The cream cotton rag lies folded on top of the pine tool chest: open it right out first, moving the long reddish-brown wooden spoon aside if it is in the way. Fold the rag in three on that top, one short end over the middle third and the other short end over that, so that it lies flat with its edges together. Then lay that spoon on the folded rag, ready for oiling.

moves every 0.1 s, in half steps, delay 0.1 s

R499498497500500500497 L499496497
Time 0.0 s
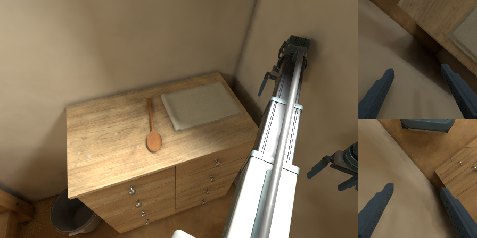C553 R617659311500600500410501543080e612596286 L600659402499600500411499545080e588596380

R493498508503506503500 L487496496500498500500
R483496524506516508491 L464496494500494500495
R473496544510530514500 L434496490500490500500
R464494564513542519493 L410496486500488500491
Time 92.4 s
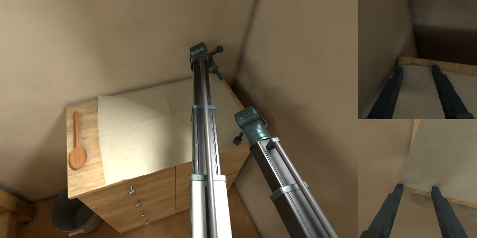C553 R584683377545582536437500578048e563631329 L557683465549582530552500415048e523631421

hold
L501498498499500502500
hold
hold
L501498498
hold
hold
R501498498500500500500
R501496498500500500490 L501498498500500500490
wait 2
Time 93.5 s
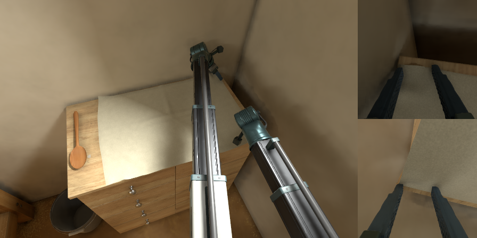C553 R584682377545581537437500578048e563631329 L556683465549582530552500415048e523631421

hold
hold
hold
R500496500500500500490 L501498498499500502490
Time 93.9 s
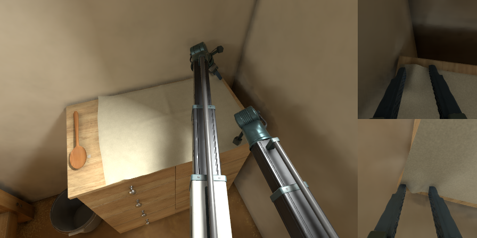C553 R584682377545581536437500578038e563631329 L557683465549582530552500415038e523631421

R497496501 L504498495
R494498504500500500490 L508498490500500500490
R493498508 L509498486
R492498510500500500491 L509498486500500500490
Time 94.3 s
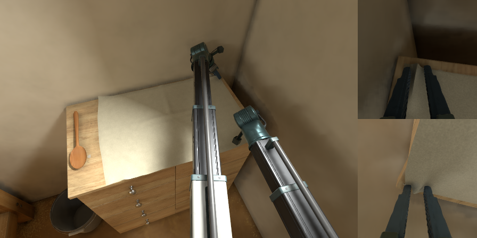C553 R584682377545581536437500578019e562631330 L557683464549582530552500415019e524631420

R490498509 L509498486
R493498508500500500495 L509498486499500502495
R493498508502500501495 L509498486499500502495
R493498508 L509498486
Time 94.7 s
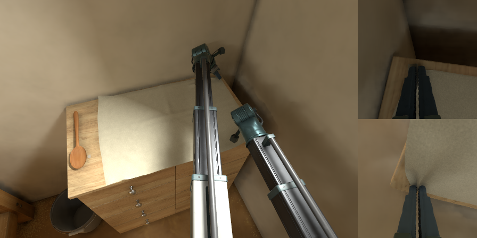C553 R582682379545581536437500578002e561631332 L558683462549582531553501415002e525631418

R496498505500500500500
hold
hold
hold
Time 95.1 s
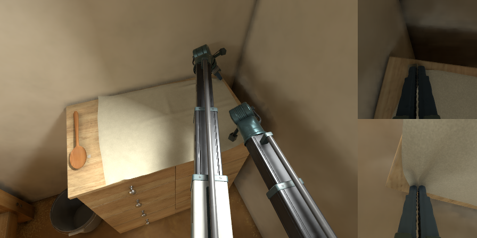C553 R581682381545581536437500578002e560631333 L559683461548582531553501415002e526631416

R499496497507500504500 L501496496501502498500
R495492496514498509500 L497492495501502496500
R490488492526494517500 L490486492503502492500
R485482489535492527500 L482480492506500489500
R482480485537490534500 L478476490508500490500
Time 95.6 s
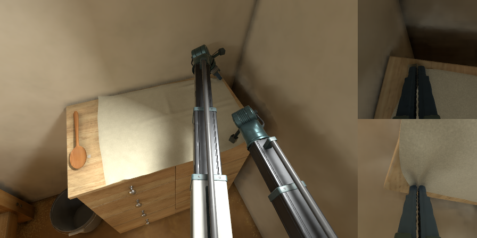C553 R580682381539580545436488576002e562631327 L558682461551580531552500414002e524631416

R479478487533490539500 L477476492508502490500
R480478489528490543500 L477476492508502490500
R480478489523488546500 L477476492506500489500
R479478489517488548500 L475476492506500489500
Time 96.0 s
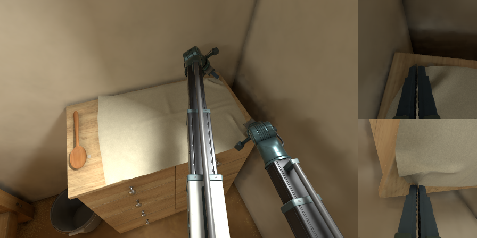C553 R575678378514575565440454566002e572631312 L553678459557574535551500414002e516631412

R477476488511488550500 L473476491506500489500
R475476487506486551500 L472474490508500490500
R473472487502486551500 L470472490508500488500
R470472483498486550500 L470472490508500488500
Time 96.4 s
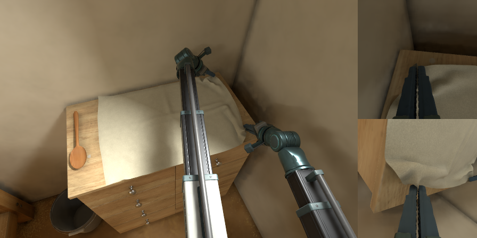C553 R571674376482568571456430556002e585631306 L547674458563568538551500414002e508631408

R468470483492486550500 L465472490508500488500
R463472483488486549500 L462472487506500487500
R462472483482486547500 L458474486506502489500
R456476481476486545500 L453476484505500491500
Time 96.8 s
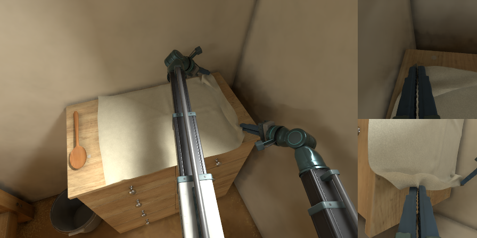C553 R564669373452560564477421557002e594631307 L540669456569560541551500414002e498631405

R450476479471486541500 L449476481507500492500
R443476476468486540500 L443476476507500492500
R438476477464486537500 L435476474505500491500
R431480474462486531500 L427478471504500493500
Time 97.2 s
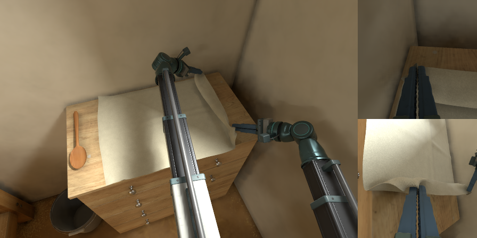C553 R553665369429554546494430572002e597631314 L529665452572553544551501414002e487631400

R423484472458488526500 L420484469504500495500
R415494469456490519500 L416492467501500498500
R414502469454492510500 L412502466497500501500
R414512469457494502500 L410512465496500507500
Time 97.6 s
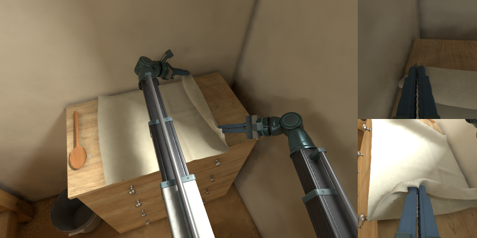C553 R537663363417550524499455589002e591631322 L512663447574550545551500414002e471631394

R414518467460498495500 L408520465494500511500
R414528467464502488500 L412528466492500516500
R418536468468506481500 L414536467489502520500
R419544471475510475500 L417544470485500525500
